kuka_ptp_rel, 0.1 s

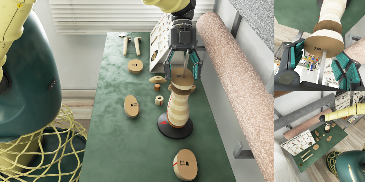R joints 142 3 48 97 117 94 -39, 695 -11 255, 16 -66 -73, 97 23 0, 77. Torso joints 405. Base. Camera 678 -607 698, -16 73 -66, 98 22 1

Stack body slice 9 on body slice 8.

PTP_REL {A1 -0.26, A2 -0.10, A3 -0.21, A4 0.19, A5 -0.11, A6 -0.40, A7 0.28}
GRIP(62.0)
